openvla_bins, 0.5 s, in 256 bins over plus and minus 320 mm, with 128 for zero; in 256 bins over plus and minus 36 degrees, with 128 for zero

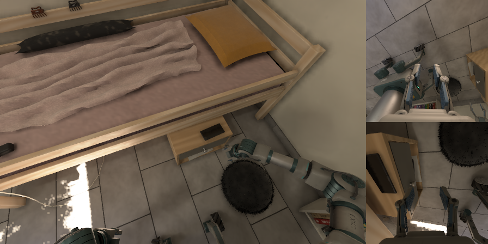R 249 185 891, -14 33 93, 34 90 -26, 60. L -236 413 554, 3 53 84, 9 -84 53, 30. Base. Head -20 62. Camera 1242, 0 -46 -89

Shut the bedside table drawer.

done
